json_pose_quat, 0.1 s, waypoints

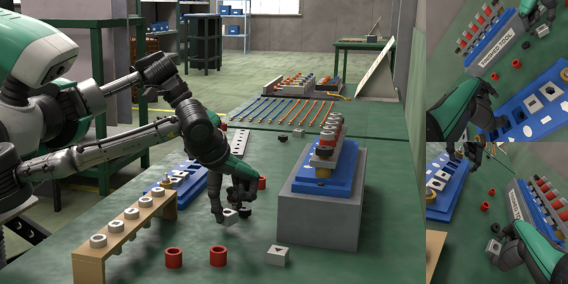R 695 -147 32, -1 -1 -100, 46 89 -1, 14, tips 15 26 124, 15 66 125, 6 43 70, -10 40 62, -21 40 56. L 573 96 63, 0 11 -99, -100 7 1, 28, tips 15 -17 124, 15 -76 125, 6 -43 73, -10 -41 61, -22 -40 57. Base. Camera 913 -1015 410, -26 93 -26, 96 28 0
{"right": {"position": [0.695, -0.147, 0.032], "rotation": [0.002, -0.238, -0.971, 0.003], "gripper": 0.014, "thumb": [0.015, 0.026, 0.124], "index": [0.015, 0.066, 0.125], "middle": [0.006, 0.043, 0.070], "ring": [-0.010, 0.040, 0.062], "little": [-0.021, 0.040, 0.056]}, "left": {"position": [0.573, 0.096, 0.063], "rotation": [0.039, -0.681, 0.730, 0.040], "gripper": 0.028, "thumb": [0.015, -0.017, 0.124], "index": [0.015, -0.076, 0.125], "middle": [0.006, -0.043, 0.073], "ring": [-0.010, -0.041, 0.061], "little": [-0.022, -0.040, 0.057]}, "base": [0.000, 0.000, 0.000]}

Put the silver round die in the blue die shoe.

{"right": {"position": [0.661, -0.097, 0.047], "rotation": [0.003, -0.356, -0.935, 0.004], "gripper": 0.000, "thumb": [0.016, 0.042, 0.120], "index": [0.017, 0.051, 0.121], "middle": [0.006, 0.043, 0.066], "ring": [-0.010, 0.041, 0.058], "little": [-0.021, 0.040, 0.055]}, "left": {"position": [0.605, 0.192, 0.064], "rotation": [0.083, -0.662, 0.741, 0.078], "gripper": 0.027, "middle": [0.006, -0.044, 0.074], "ring": [-0.010, -0.041, 0.065], "little": [-0.022, -0.040, 0.059]}}
